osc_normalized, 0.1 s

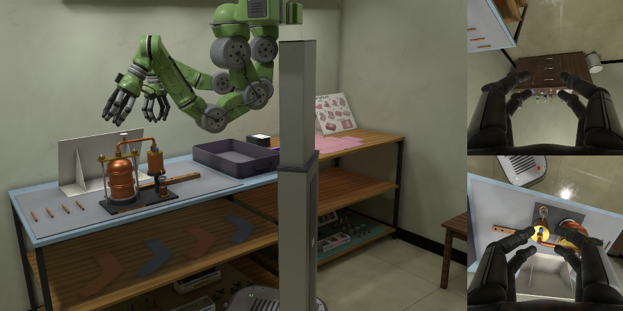R 490 33 1154, -1 4 -100, 34 94 3, 30, tips 19 -23 147, 18 23 147, -18 23 147, -18 -23 146. L 372 493 1241, 40 41 -82, -71 71 0, 45, tips 18 31 146, 18 -31 147, -18 -31 147, -18 31 146. Base. Camera -436 1560 1454, 34 -90 -26, -94 -35 -4

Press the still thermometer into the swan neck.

[0.000, 0.000, 0.000, 0.000, 0.000, 0.000, 0.52, 0.000, 0.000, 0.000, 0.000, 0.000, 0.000, 0.000, 0.000, 0.000, 0.000, 0.000, 0.000, 0.002, 0.000, 0.000, 0.000, 0.000, 0.000, 0.27, 0.000, 0.000, 0.000, 0.000, 0.000, 0.000, 0.000, 0.000, 0.000, 0.000, 0.000, 0.000, 0.000, 0.000, 0.000]
